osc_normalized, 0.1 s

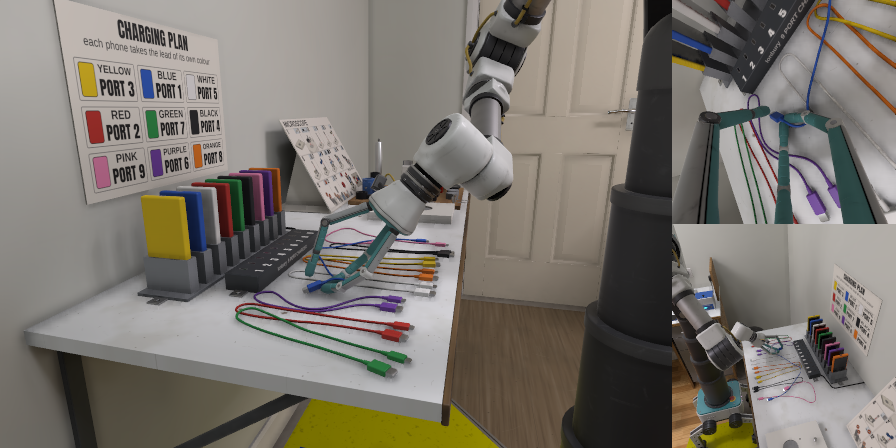R 435 -65 16, 65 15 -74, -73 -14 -67, 17, tips 0 -31 200, 6 4 199, -6 3 200. Base. Camera 214 562 286, 30 -92 -25, -95 -30 -2

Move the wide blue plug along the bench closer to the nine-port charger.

[0.001, -0.003, 0.003, 0.045, 0.026, 0.093, 0.82, 0.000, 0.000, 0.000, 0.000, 0.000, 0.000, 0.000, 0.000, 0.000, 0.000, 0.000, 0.000]
